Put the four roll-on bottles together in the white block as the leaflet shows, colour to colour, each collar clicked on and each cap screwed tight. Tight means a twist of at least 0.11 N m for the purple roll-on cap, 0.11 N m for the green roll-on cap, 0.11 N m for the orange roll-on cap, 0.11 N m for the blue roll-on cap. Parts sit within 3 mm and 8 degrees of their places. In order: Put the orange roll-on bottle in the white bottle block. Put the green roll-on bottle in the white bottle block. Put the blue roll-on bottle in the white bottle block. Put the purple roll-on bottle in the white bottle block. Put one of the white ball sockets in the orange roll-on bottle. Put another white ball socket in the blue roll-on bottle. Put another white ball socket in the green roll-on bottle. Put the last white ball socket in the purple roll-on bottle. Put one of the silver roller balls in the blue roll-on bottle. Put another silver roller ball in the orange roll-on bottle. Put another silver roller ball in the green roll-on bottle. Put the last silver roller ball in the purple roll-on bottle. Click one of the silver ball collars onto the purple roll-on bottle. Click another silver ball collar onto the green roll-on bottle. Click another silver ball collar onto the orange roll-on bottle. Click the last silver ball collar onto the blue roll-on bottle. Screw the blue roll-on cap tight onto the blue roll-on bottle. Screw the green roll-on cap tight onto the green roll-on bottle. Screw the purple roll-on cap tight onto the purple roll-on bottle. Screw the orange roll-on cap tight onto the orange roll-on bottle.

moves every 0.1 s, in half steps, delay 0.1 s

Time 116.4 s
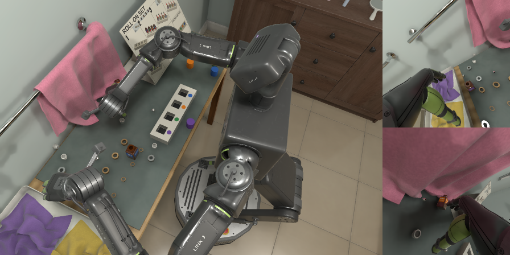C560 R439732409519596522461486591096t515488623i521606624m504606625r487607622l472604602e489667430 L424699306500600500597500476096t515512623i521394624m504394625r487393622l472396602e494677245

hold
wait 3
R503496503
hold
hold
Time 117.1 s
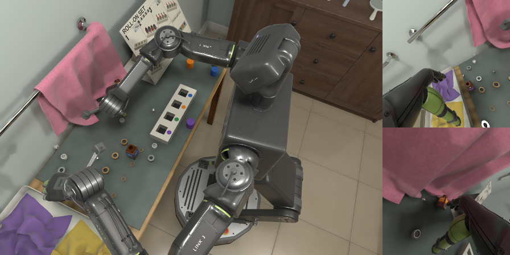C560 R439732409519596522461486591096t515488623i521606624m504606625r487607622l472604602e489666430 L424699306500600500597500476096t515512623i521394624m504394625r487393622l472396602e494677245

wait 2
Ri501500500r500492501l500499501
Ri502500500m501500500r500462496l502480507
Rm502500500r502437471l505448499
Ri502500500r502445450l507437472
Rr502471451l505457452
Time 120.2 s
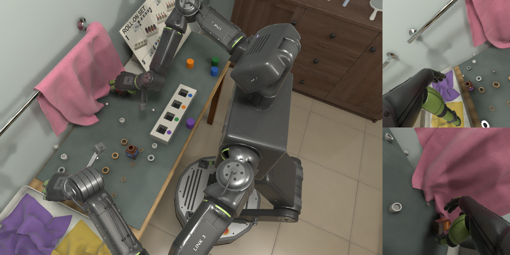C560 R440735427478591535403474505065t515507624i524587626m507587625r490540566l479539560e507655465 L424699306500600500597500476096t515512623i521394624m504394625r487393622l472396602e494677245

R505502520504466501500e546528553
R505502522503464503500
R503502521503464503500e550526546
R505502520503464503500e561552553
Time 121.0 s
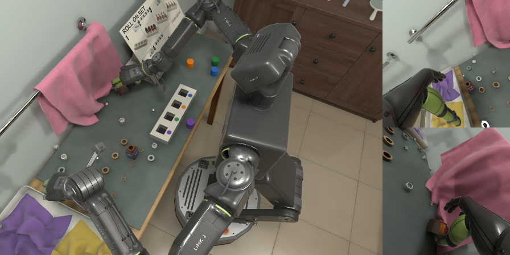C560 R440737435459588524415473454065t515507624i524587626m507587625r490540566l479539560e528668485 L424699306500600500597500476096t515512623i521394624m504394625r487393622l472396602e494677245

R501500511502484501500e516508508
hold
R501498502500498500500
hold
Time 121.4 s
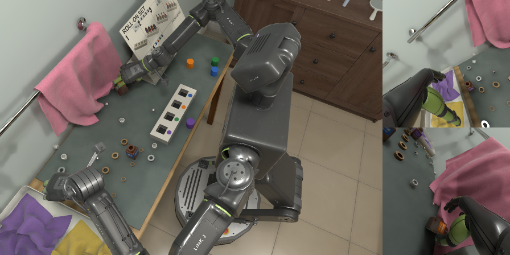C560 R440737437456588520422474443065t515507624i524587626m507587625r490540566l479539560e532670487 L424699306500600500597500476096t515512623i521394624m504394625r487393622l472396602e494677245

hold
hold
R502500501
R500502500
R498504499e499516502
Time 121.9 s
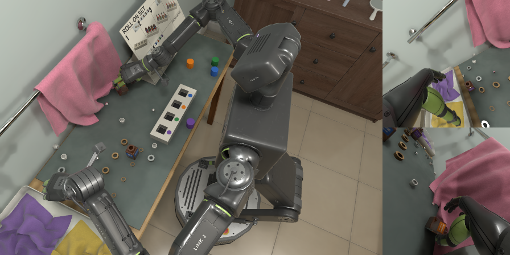C560 R440737437456587520422474443065t515507624i524587626m507587625r490540566l479539560e533670487 L424699306500600500597500476096t515512623i521394624m504394625r487393622l472396602e494677245

R496508501
R497510503
R496508501
R496508501e500518500
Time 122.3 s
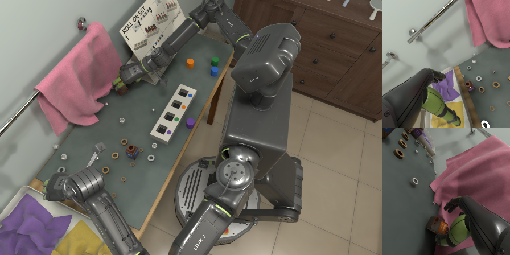C560 R439739437456587520422474443065t515507624i524587626m507587625r490540566l479539560e532672487 L424699306500600500597500476096t515512623i521394624m504394625r487393622l472396602e494677245

R496508501
R497508503
R497506503
R497508503
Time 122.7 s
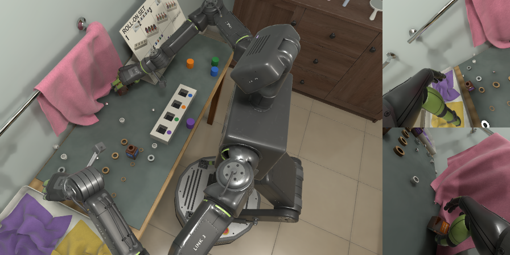C560 R437742437456587520422474443065t515507624i524587626m507587625r490540566l479539560e532675487 L424699306500600500597500476096t515512623i521394624m504394625r487393622l472396602e494678245

R498508501e499516498
R498508501
R497508505
R497510503
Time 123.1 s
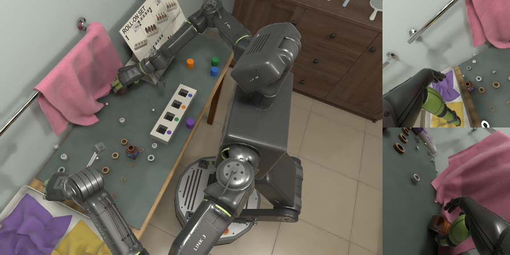C560 R436744438456587520422474443065t515507624i524587626m507587625r490540566l479539560e531678486 L424699306500600500597500476096t515512623i521394624m504394625r487393622l472396602e494677245

R496508501e499516498
R496506501
R497508503
R495508503
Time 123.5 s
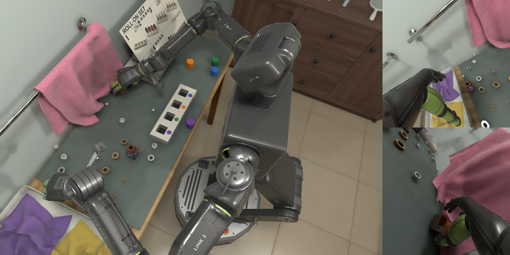C560 R435746438456587520422474443065t515507624i524587626m507587625r490540566l479539560e531680486 L424699306500600500597500476096t515512623i521394624m504394625r487393622l472396602e494677245

R495508503e501518498
R498506501
R498506501
R498502501
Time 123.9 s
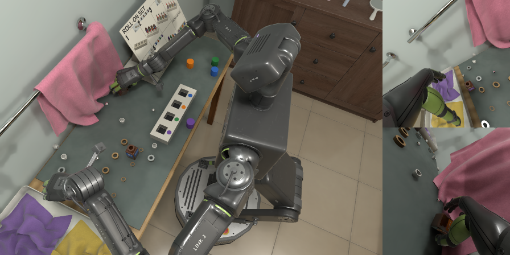C560 R434748439456588520422474443065t515507624i524587626m507587625r490540566l479539560e531683485 L424699306500600500597500476096t515512623i521394624m504394625r487393622l472396602e494677245

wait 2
Rt500505500i500497500m500496500
Rt500506500i500496500m500495500
Ri500496500
Rt500505500i500495500m500495500
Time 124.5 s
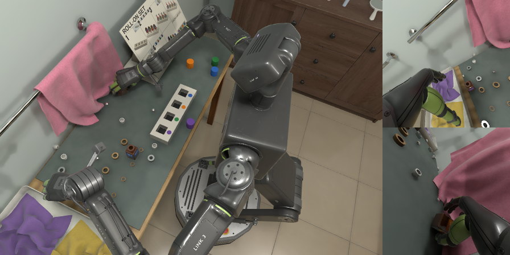C560 R433748439456587520422474443059t515510624i524584626m507584625r490540566l479539560e530684485 L424699306500600500597500476096t515512623i521394624m504394625r487393622l472396602e494677245

Rt500504500i500495500m500495500
Rt500504500i500495500m500495500
Rt500504500i500495500m500495500
Rt500504500i500495500m500495500
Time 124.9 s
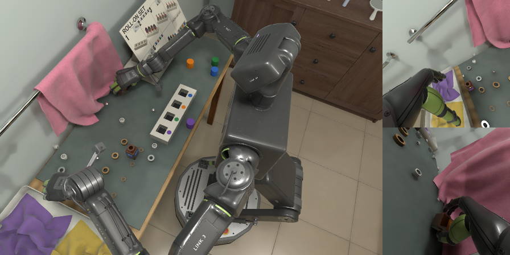C560 R433748439456587520422474443048t515515624i524579626m507578625r490540566l479539560e530684485 L424699306500600500597500476096t515512623i521394624m504394625r487393622l472396602e494677245

Rt500504500i500495500m500495500
Rt500504500i500494500m500495500
Rt500504500i500494500m500495500
Rt500501500i500494500m500495500
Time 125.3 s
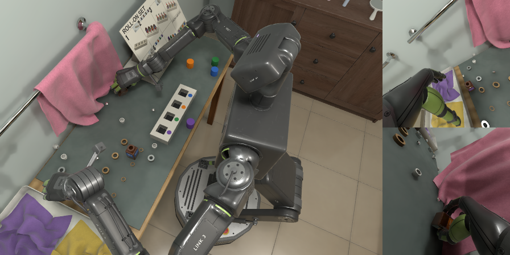C560 R433748439456587520422474443038t515519625i524573626m507572625r490540566l479539560e531684485 L424699306500600500597500476096t515512623i521394624m504394625r487393622l472396602e494677245

Rt500501500i500499500m500499500
Rt500509499i500497499m499497499r500500499l500500499
Rt501516497i499494498m499495498r500500497l501500497
Rt501519496i499492498m499492497
Rm500492497r500500497
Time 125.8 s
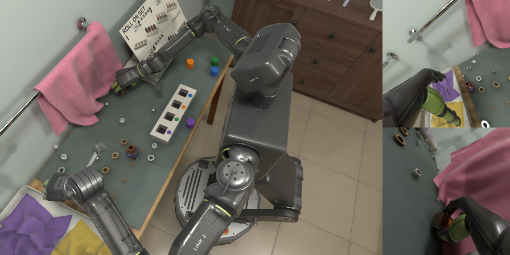C560 R433748439456587520422474443035t515520625i524570625m506570626r490540565l479539559e530684485 L424699306500600500597500476096t515512623i521394624m504394625r487393622l472396602e494677245

Rt501518496i499490498m500491497r500500497l501500497
R507494498
R512490493r500500497
R519480484498502499500r500500497l500500498
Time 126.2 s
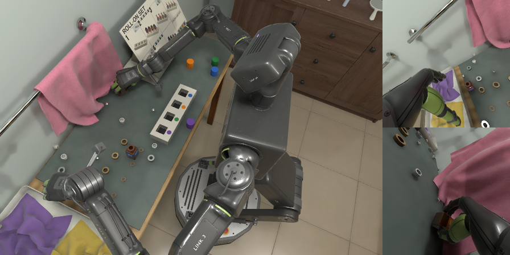C560 R434748439456587520422474443034t515521625i524569625m506570625r490540561l479539555e531684485 L424699306500600500597500476096t515512623i521394624m504394625r487393622l472396602e494677245

R527472476498504499500
R527472474497512495500r500501497l500501498
R523480477496522491500
R514486479494526490500
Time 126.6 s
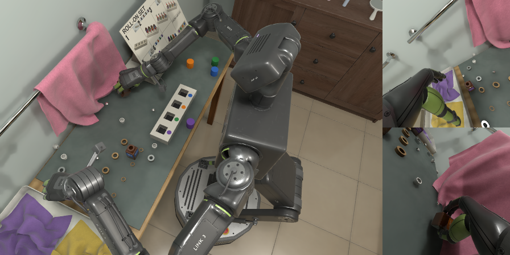C560 R439744435458588521419474447034t515521625i524569625m506570625r490540559l479539553e532682486 L424699306500600500597500476096t515512623i521394624m504394625r487393622l472396602e494677245

R509492482495528488500
R508494486495528488500t505519496i499492498r499501499l500501499
R508494486495528488500
R507494487495528488500
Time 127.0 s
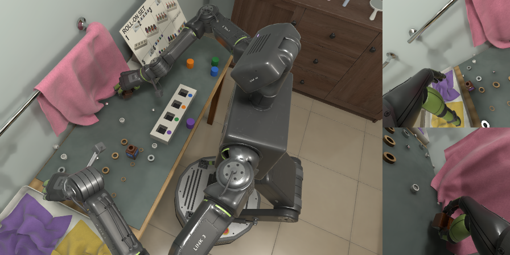C560 R441742431470592524408479465033t512521624i524568625m507570625r490541557l479540552e527683484 L424699306500600500597500476096t515512623i521394624m504394625r487393622l472396602e494677245

R507494489494528490500
R505496489494528490500t506519496m499490497r500501499l500501500
R504498491495530488500
R504496491495530488500t508519496
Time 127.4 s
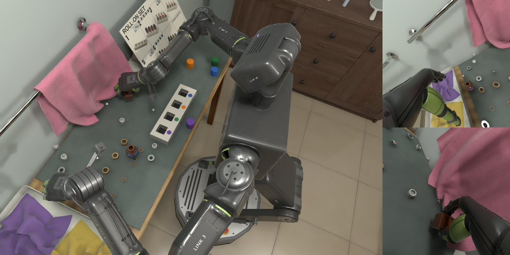C560 R443742428482595525402486485034t512521624i524568625m507571625r490542556l478541551e522683480 L424699306500600500597500476096t515512623i521394624m504394625r487393622l472396602e494677245

R504492491495530488500
R506494491495530488500t510520495
R506496491495528488500
R506496491493530488500
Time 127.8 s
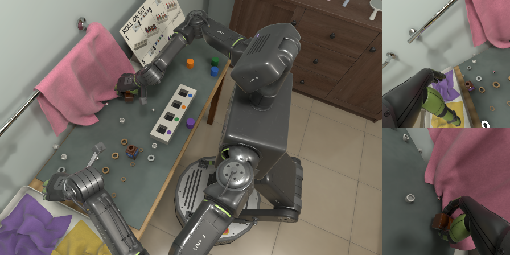C560 R444741426496597523400494507034t511521624i524568625m507571625r490542556l478542551e515683475 L424699306500600500597500476096t515512623i521394624m504394625r487393622l472396602e494677245

R506496491492530490500
R506498493495530488500t511520495r500501500
R506500491495530488500
R504502491495530488500
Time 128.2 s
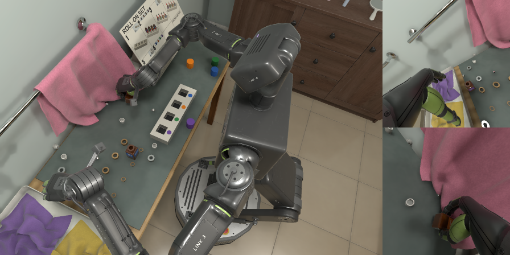C560 R445741424508598519404503527034t512520624i524568625m507570625r490543556l478542551e511684470 L424699306500600500597500476096t515512623i521394624m504394625r487393622l472396602e494677245

R504506493495530488500
R503518497496524491500
R504530499497516495500t503520496i499491498
R506530502497510497500
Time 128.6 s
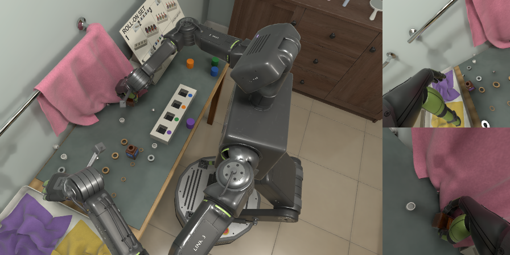C560 R446743422519597512411511545034t514520625i524568625m507570625r490543556l478542551e507685465 L424699306500600500597500476096t515512623i521394624m504394625r487393622l472396602e494677245

R504522501
hold
R502502501
hold
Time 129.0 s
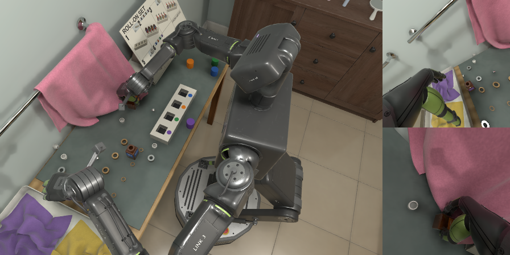C560 R447749421521597511413513548034t510520624i524566625m507570625r490543556l478542551e506688464 L424699306500600500597500476096t515512623i521394624m504394625r487393622l472396602e494677245

hold
hold
hold
hold
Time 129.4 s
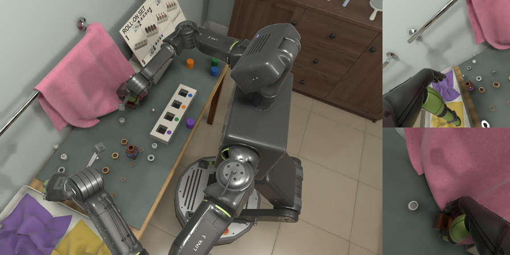C560 R447749421520597511413513548034t510520624i524566625m507570625r490543556l478542551e506688464 L424699306500600500597500476096t515512623i521394624m504394625r487393622l472396602e494677245

hold
hold
hold
hold
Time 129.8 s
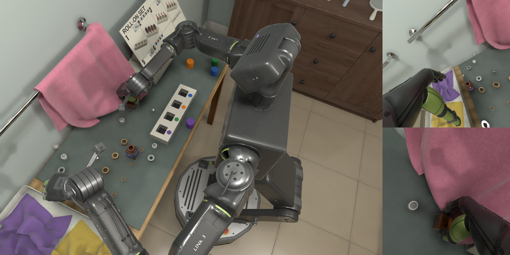C560 R447749421520597511413513548034t510520624i524566625m507570625r490543556l478542551e506688464 L424699306500600500597500476096t515512623i521394624m504394625r487393622l472396602e494677245

hold
hold
hold
hold
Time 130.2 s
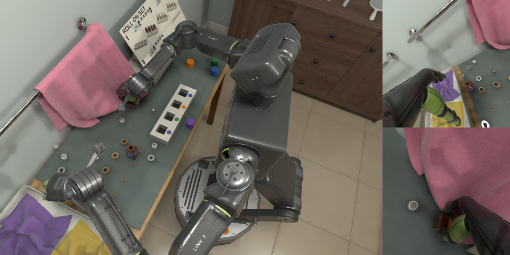C560 R447749421520597511413513548034t510520624i524566625m507570625r490543556l478542551e506688464 L424699306500600500597500476096t515512623i521394624m504394625r487393622l472396602e494677245

hold
hold
hold
hold
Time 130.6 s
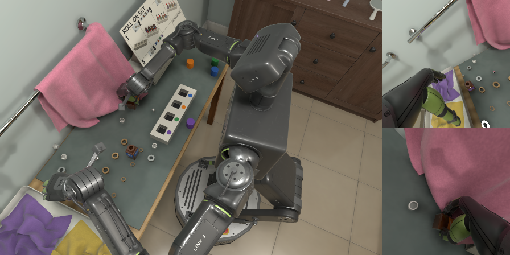C560 R447749421520597511413513548034t510520624i524566625m507570625r490543556l478542551e506688464 L424699306500600500597500476096t515512623i521394624m504394625r487393622l472396602e494677245

hold
hold
hold
hold
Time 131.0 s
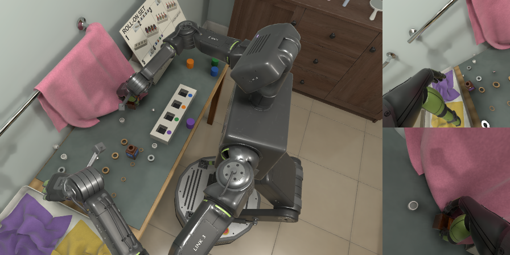C560 R447749421520597511413513548034t510520624i524566625m507570625r490543556l478542551e506688464 L424699306500600500597500476096t515512623i521394624m504394625r487393622l472396602e494677245

hold
hold
hold
hold
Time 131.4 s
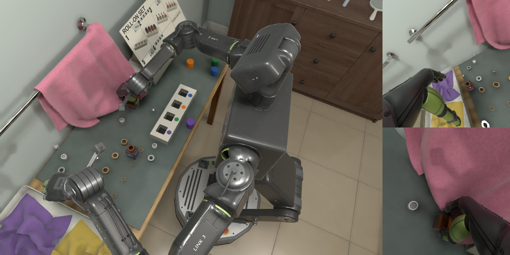C560 R447749421520597511413513548034t510520624i524566625m507570625r490543556l478542551e506688464 L424699306500600500597500476096t515512623i521394624m504394625r487393622l472396602e494677245

hold
hold
hold
hold
hold
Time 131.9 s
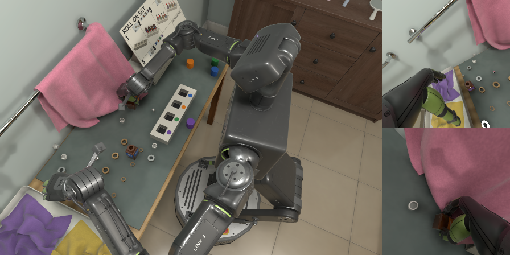C560 R447749421520597511413513548034t510520624i524566625m507570625r490543556l478542551e506688464 L424699306500600500597500476096t515512623i521394624m504394625r487393622l472396602e494677245

hold
hold
hold
hold
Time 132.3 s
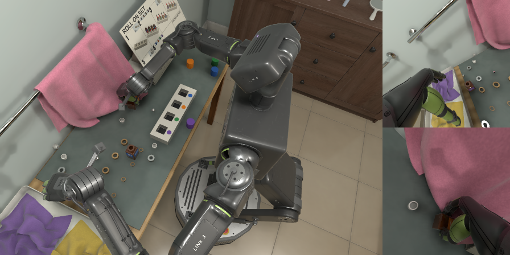C560 R447749421520597511413513548033t510520624i524566625m507570625r490543556l478542551e506688464 L424699306500600500597500476096t515512623i521394624m504394625r487393622l472396602e494677245

hold
hold
hold
hold
hold
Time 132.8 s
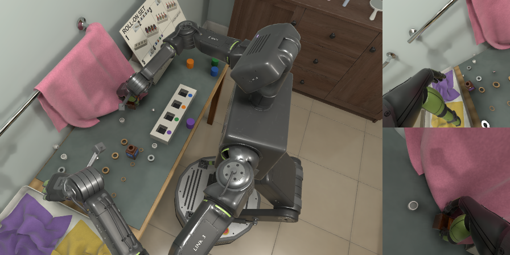C560 R447749421520597511413513548033t510520624i524566625m507570625r490543556l478542551e506688464 L424699306500600500597500476096t515512623i521394624m504394625r487393622l472396602e494677245

hold
hold
hold
hold
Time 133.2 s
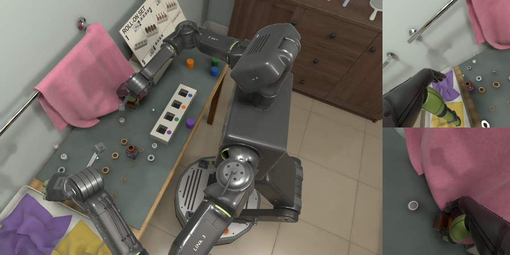C560 R447749421520597511413513548033t510520624i524566625m507570625r490543556l478542551e506688464 L424699306500600500597500476096t515512623i521394624m504394625r487393622l472396602e494677245

hold
hold
hold
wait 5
R504498501500498500500
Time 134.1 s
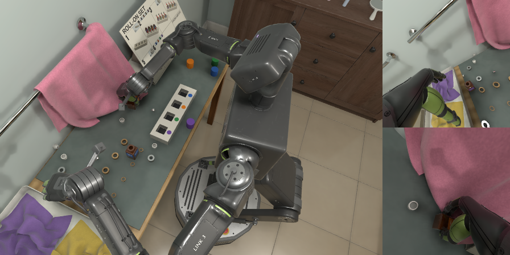C560 R447749421520597511413513548033t510520624i524566625m507570625r490543556l478542551e506688464 L424699306500600500597500476096t515512623i521394624m504394625r487393622l472396602e494677245

R504498501500496500500t507529492i498488497m499486496
R505498503500492500500t508534490i498486496m499483495
R508498502501488498500t508535489i498485495
R508496502499484498500m499483494
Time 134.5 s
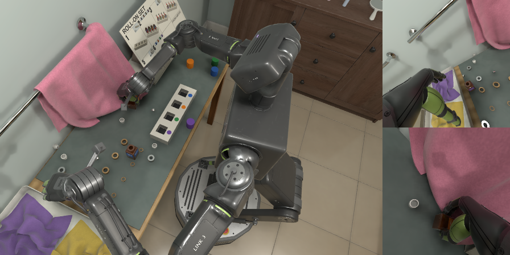C560 R447749422520597512411513543033t510520624i524566625m507570625r490543556l478542551e507688465 L424699306500600500597500476096t515512623i521394624m504394625r487393622l472396602e494677245

R507496504498482499500t508535489i497485495m499482494
R509496504500480500500
R512498503500480500500
R512498503498480499500
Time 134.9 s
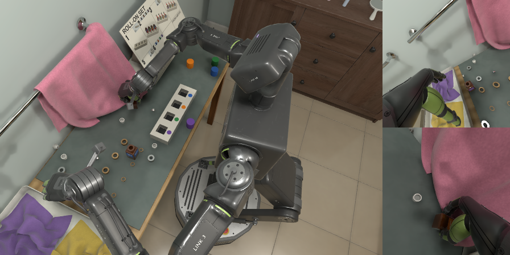C560 R448748422518597515405513529032t511520625i524566625m507569625r490543556l478542551e509687468 L424699306500600500597500476096t515512623i521394624m504394625r487393622l472396602e494677245

R512498503498480499500
R512496503500480500500
R510496503500478500500
R510498503500478500500
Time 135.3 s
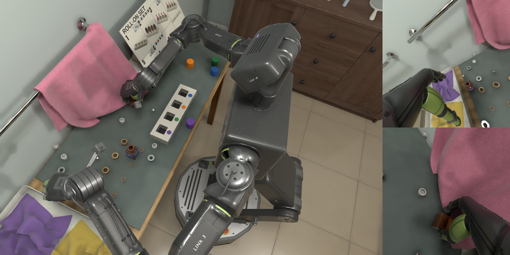C560 R450748423515597517402513515033t514520625i523567625m507568625r490543556l478542551e513686472 L424699306500600500597500476096t515512623i521394624m504394625r487393622l472396602e494677245

R510498503500480500500
R512496503498480499500
R511496505498478499500
R511496505500478500500
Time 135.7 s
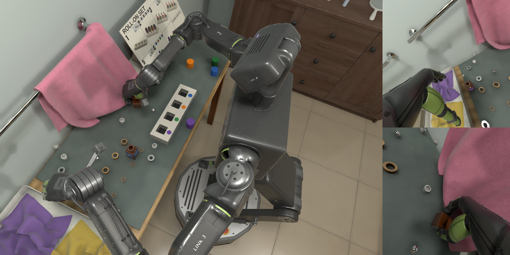C560 R452748423513597519401513499032t517520625i523567625m507568625r490543556l478542551e516685475 L424699306500600500597500476096t515512623i521394624m504394625r487393622l472396602e494677245

R509496504500478500500
R510496503500478500500
R509498504500478500500
R510498503500480500500
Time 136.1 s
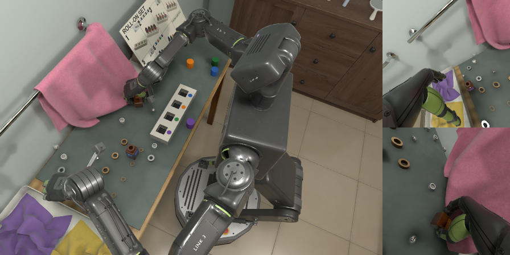C560 R454748424510597522402513484032t519520625i523568626m507567625r490543556l478542551e519684478 L424699306500600500597500476096t515512623i521394624m504394625r487393622l472396602e494677245

R510498503498482499500t497536488i499482494
R507498504498488501500
R503498503499492502500
Rt495535488
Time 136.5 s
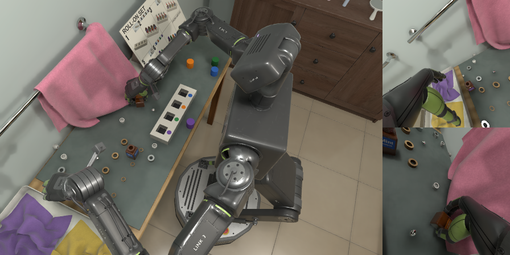C560 R455748424507597522404513473032t520521625i524568626m507567625r490543556l478542551e522683480 L424699306500600500597500476096t515512623i521394624m504394625r487393622l472396602e494677245

hold
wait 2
Rt494535488
hold
hold
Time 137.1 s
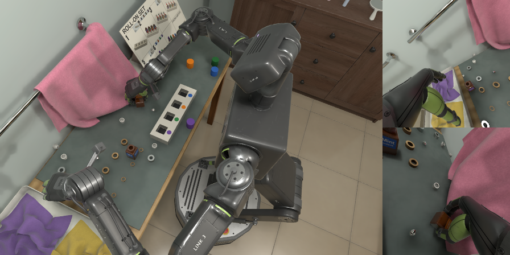C560 R454748424507597522405513473032t520521625i524568626m507567626r490543556l478542551e522683480 L424699306500600500597500476096t515512623i521394624m504394625r487393622l472396602e494677245

hold
R504498501500496500500t493535488
R506498500
R509500496
R511502497
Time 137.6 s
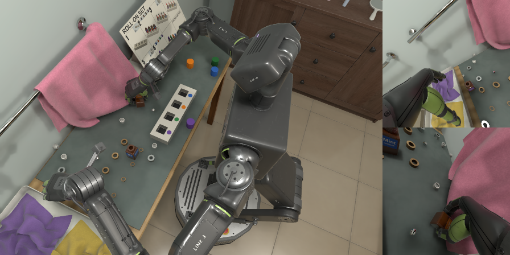C560 R455748424506597522405513472032t519521625i524568626m507567626r490543556l478542551e522683480 L424699306500600500597500476096t515512623i521394624m504394625r487393622l472396602e494677245

R511504497
R511504497
R512504495
R512504495
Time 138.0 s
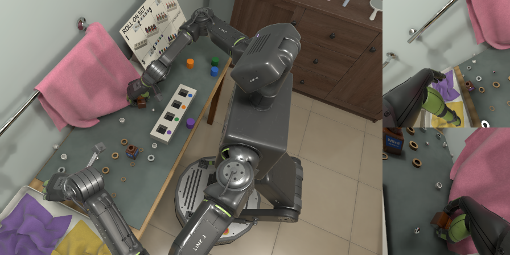C560 R457749423506597522405513472032t519521625i524568626m507567626r490543556l478542551e522684480 L424699306500600500597500476096t515512623i521394624m504394625r487393622l472396602e494677245

R511502497t493535488
R511502497
R509502496
R509502498
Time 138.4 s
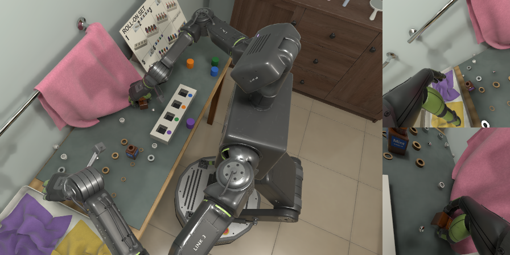C560 R459750422506597522405513472032t517521625i524568626m507568626r490543556l478542551e523685480 L424699306500600500597500476096t515512623i521394624m504394625r487393622l472396602e494677245

hold
hold
hold
hold
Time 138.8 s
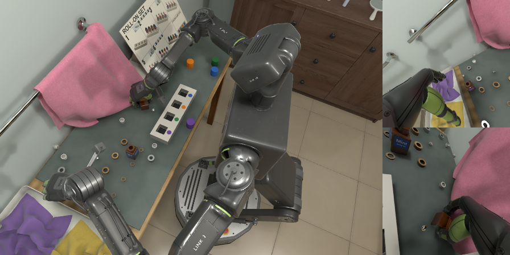C560 R459750422506597522405513472032t516521625i524568626m507568626r490543556l478542551e523685481 L424699306500600500597500476096t515512623i521394624m504394625r487393622l472396602e494677245

hold
hold
hold
hold
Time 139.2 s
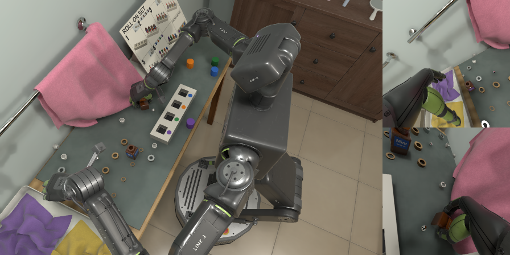C560 R459750422506597522405513472032t516521625i524568626m507568626r490543556l478542551e523685481 L424699306500600500597500476096t515512623i521394624m504394625r487393622l472396602e494677245

hold
hold
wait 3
R499498502
R497498503
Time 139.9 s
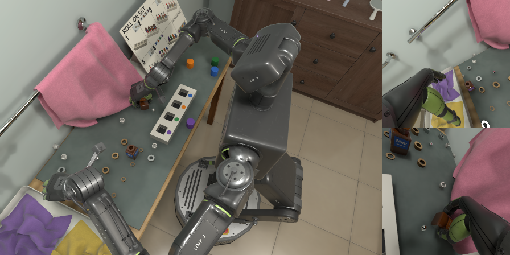C560 R459750422506597522405513472032t516521625i524568626m507568626r490543556l478542551e523685481 L424699306500600500597500476096t515512623i521394624m504394625r487393622l472396602e494677245

R493496502
R491496504
R491498504
R491498504
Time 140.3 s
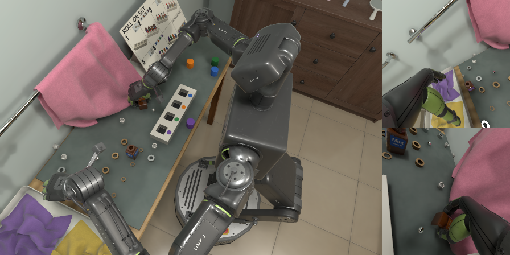C560 R457750423506597522405513472032t516521625i524568625m507568626r490543556l478542551e522685480 L424699306500600500597500476096t515512623i521394624m504394625r487393622l472396602e494677245

R491496504
R491496504
R491498504
R491498504
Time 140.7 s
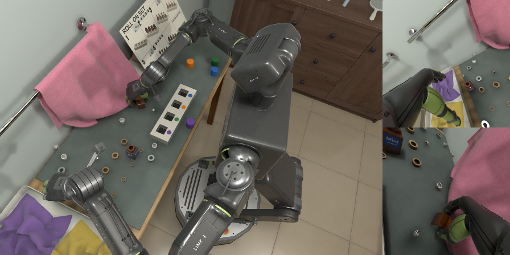C560 R455750423506597522405513472032t516521625i524568625m507568626r490543556l478542551e522684480 L424699306500600500597500476096t515512623i521394624m504394625r487393622l472396602e494677245

R491498504
R491496504
R491496504
R491498504
